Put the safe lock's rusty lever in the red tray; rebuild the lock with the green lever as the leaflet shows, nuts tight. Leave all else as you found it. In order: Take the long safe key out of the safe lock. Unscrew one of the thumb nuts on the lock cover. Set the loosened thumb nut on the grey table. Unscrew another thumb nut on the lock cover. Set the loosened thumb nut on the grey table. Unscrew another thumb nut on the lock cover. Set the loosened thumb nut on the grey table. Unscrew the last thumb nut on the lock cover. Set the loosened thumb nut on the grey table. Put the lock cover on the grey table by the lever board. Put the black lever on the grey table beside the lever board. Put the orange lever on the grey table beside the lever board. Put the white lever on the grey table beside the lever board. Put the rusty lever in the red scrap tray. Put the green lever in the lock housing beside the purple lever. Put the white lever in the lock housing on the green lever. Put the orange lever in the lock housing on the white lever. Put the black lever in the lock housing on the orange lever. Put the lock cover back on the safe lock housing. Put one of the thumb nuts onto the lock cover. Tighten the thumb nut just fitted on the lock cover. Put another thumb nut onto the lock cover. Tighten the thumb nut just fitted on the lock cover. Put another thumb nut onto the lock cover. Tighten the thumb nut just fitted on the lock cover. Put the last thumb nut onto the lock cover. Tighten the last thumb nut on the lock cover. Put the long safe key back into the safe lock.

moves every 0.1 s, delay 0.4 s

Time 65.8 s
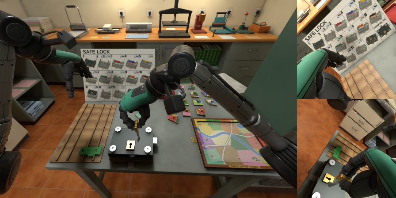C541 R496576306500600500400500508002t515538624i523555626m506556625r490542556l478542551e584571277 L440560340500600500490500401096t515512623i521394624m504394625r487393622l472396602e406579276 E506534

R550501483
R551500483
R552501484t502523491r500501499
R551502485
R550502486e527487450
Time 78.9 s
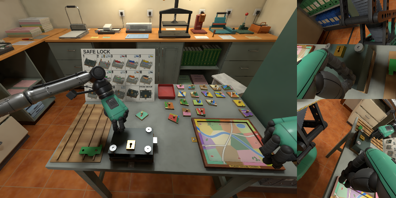C541 R573577281500600500400500508000t515564615i521543622m505540620r489543556l479541551e622567214 L466606329498600501429498570000t515458621i526452625m507438630r490456555l479459551e399552286 E506534

Rt502497502i499498499m500502501l500500501
Rt502496502m500503502r500499500
Rt502497501m500502501
hold
Rt502499501i499497499 Lt505470484m497530482
Rt502501500i499496498m500501500 Lt504475488i493515493m498526486r500501501l500500501
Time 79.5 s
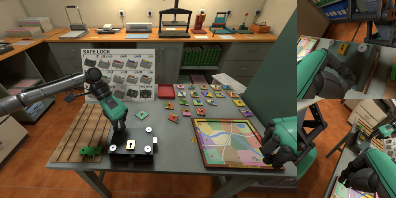C541 R573577281500600500400500508000t515563615i522543623m505540620r489542557l479541552e622567214 L466606329499600501424498565000t515459621i525452625m507438630r490456555l479459551e397552285 E506534

Rt502500501i499497498m500501501 Lt502494497i497500498m499509493r500502505l500501504
Rt502497502i499498499m500503502 Lt500515503i499481501m500491497r500503509l500501506
Rt502498501i499498499m500502501 Lt500521503i500477501m500487497r500501507l499501506
Ri499498499 Lt501524504i500475501m501490496r500501505l500501504
L503506501499499500500t499525503i498484499r500501503l500501503
Rt502500500i499497498m500501501 Lt498524503i499495500m500500499
Rt502501500i499497498 Lt498518501i499500500r500500501
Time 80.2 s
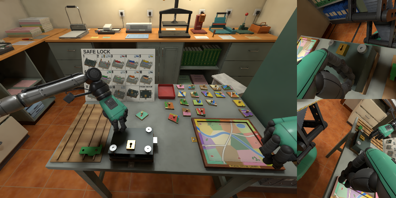C541 R573577281500600500400500508000t515563616i522543623m505540620r489542557l479541552e622567215 L467606328500600501424499565013t516463621i525439625m506430627r490459563l479460557e398552285 E506534

Ri499497498r500501499l500500499 Lt499499500i500502500
Rt503502499i499496498m501500500 Lt500492500
Rm501500500 Lt500491500i500501500
Rt501497502i500498500m500503502
Rt500494503i500500501m501505503r500499501l500500501
